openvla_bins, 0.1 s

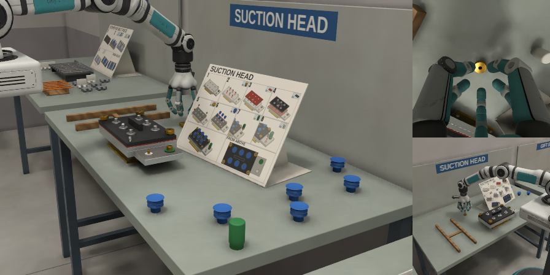R -85 -102 1787, 0 95 31, 33 29 -90, 42, tips 0 -30 147, 28 -9 147, 17 23 147, -17 23 147, -28 -9 146. Base. Camera 526, 0 -95 -31

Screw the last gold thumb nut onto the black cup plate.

128 135 130 129 128 128 69 128 128 128 128 128 128 128 128 128 128 128 128 128 128 128 128 128 128
